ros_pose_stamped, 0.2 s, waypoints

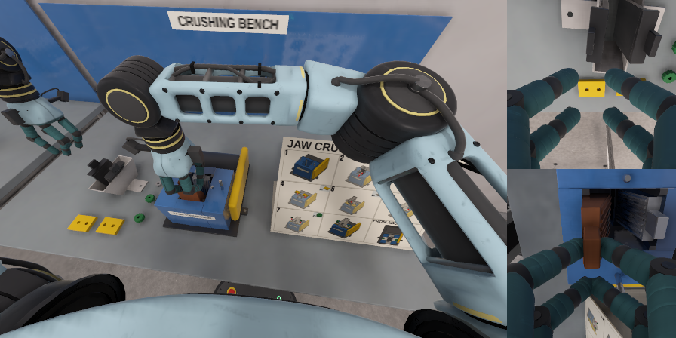R 326 173 211, 0 -1 -100, 100 -4 0, 5, tips 19 -10 130, 19 11 131, -19 5 130, -19 -4 130. L 419 568 203, -18 1 -98, -5 -100 0, 19, tips 19 18 131, 19 -18 131, -19 -17 131, -19 18 131. Camera 129 10 546, 60 5 -80, 9 -100 0
right_pose: {position: {x: 0.3258, y: 0.1731, z: 0.2108}, orientation: {x: 0.721, y: 0.693, z: -0.003, w: 0.001}}
right_gripper: {position: 0.0048}
right_thumb: {thumb_x: 0.0186, thumb_y: -0.0102, thumb_z: 0.1295}
right_index: {index_x: 0.0186, index_y: 0.0108, index_z: 0.1309}
right_middle: {middle_x: -0.0186, middle_y: 0.0049, middle_z: 0.1296}
right_ring: {ring_x: -0.0186, ring_y: -0.0041, ring_z: 0.1298}
left_pose: {position: {x: 0.4194, y: 0.5678, z: 0.2028}, orientation: {x: -0.996, y: 0.025, z: 0.091, w: 0.002}}
left_gripper: {position: 0.0193}
left_thumb: {thumb_x: 0.0189, thumb_y: 0.0177, thumb_z: 0.1309}
left_index: {index_x: 0.0186, index_y: -0.0177, index_z: 0.1310}
left_middle: {middle_x: -0.0186, middle_y: -0.0172, middle_z: 0.1306}
left_ring: {ring_x: -0.0186, ring_y: 0.0180, ring_z: 0.1309}

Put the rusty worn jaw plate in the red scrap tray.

right_pose: {position: {x: 0.3253, y: 0.1729, z: 0.2148}, orientation: {x: 0.720, y: 0.694, z: -0.002, w: -0.001}}
right_gripper: {position: 0.0000}
right_thumb: {thumb_x: 0.0186, thumb_y: 0.0186, thumb_z: 0.1103}
right_index: {index_x: 0.0186, index_y: -0.0322, index_z: 0.0944}
right_middle: {middle_x: -0.0186, middle_y: -0.0341, middle_z: 0.0941}
right_ring: {ring_x: -0.0186, ring_y: 0.0353, ring_z: 0.0933}
left_pose: {position: {x: 0.4192, y: 0.5677, z: 0.2029}, orientation: {x: -0.996, y: 0.025, z: 0.090, w: 0.002}}
left_gripper: {position: 0.0191}
left_thumb: {thumb_x: 0.0189, thumb_y: 0.0183, thumb_z: 0.1306}
left_index: {index_x: 0.0186, index_y: -0.0182, index_z: 0.1308}
left_middle: {middle_x: -0.0186, middle_y: -0.0169, middle_z: 0.1306}
left_ring: {ring_x: -0.0186, ring_y: 0.0181, ring_z: 0.1309}
